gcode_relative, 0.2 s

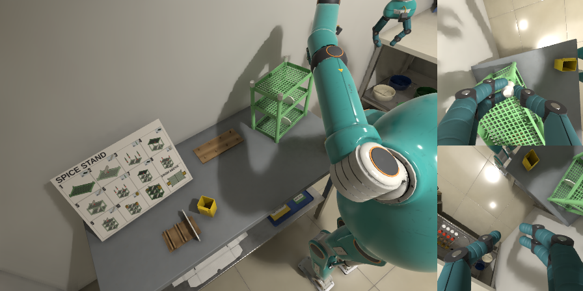R 362 -337 376, 0 0 -100, 73 68 0, 28, tips 0 -23 145, 12 22 146, -12 22 147. L 517 -161 297, 7 -6 -100, -95 29 -8, 6, tips 0 12 144, 12 -12 145, -12 -12 146. Base. Camera -89 596 883, 60 -26 -76, -52 -85 -12

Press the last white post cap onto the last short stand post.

T1 G91 G1 X0.0 Y0.0 Z0.0 A0.0 B0.0 C0.0 S27.9
T2 G91 G1 X0.3 Y0.2 Z-4.9 A0.0 B0.0 C0.0 S0.0
